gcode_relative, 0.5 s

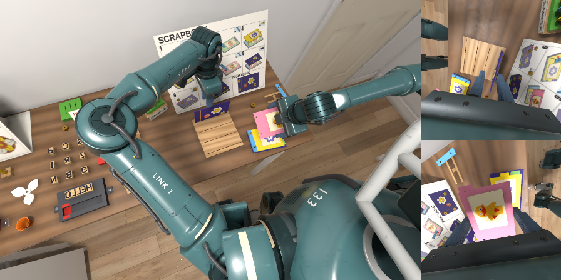R 388 -27 999, 31 9 -95, -94 -14 -32, 93. L 480 198 1039, -12 -2 -99, 97 22 -12, 26. Base. Camera 125 271 1596, 35 -10 -93, -17 -98 4

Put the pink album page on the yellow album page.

T1 G91 G1 X-9.3 Y-17.3 Z-75.8 A-4.2 B16.1 C-5.2 S80.0
T2 G91 G1 X7.6 Y15.3 Z-33.2 A0.8 B-5.8 C-1.4 S26.3
